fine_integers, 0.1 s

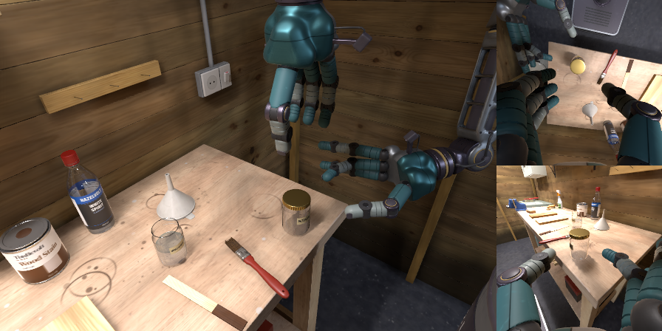R 475 -229 97, 62 77 -14, 78 -63 2, 110, tips 0 -71 232, 37 164 206, 0 68 235, -37 164 207. L 551 -128 305, -1 0 -100, -18 98 0, 105, tips 0 68 232, 37 -65 235, 0 -65 235, -37 -65 235. Camera 244 362 604, 56 -60 -56, -76 -65 -7
47475,-22909,9669,-18259,-8944,-15937,11039,0,-7092,23210,3685,16423,20638,0,6777,23464,-3685,16407,20676,55146,-12830,30544,2796,-31231,-48,10490,0,6829,23197,3685,-6467,23469,0,-6492,23469,-3685,-6523,23471

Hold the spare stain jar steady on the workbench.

47741,-22391,9004,-18381,-8635,-15967,11004,0,-7057,23209,3685,16493,20664,0,6808,23467,-3685,16442,20690,55084,-13211,29522,60,-31418,-9,10485,0,6752,23196,3685,-6470,23472,0,-6500,23474,-3685,-6564,23474
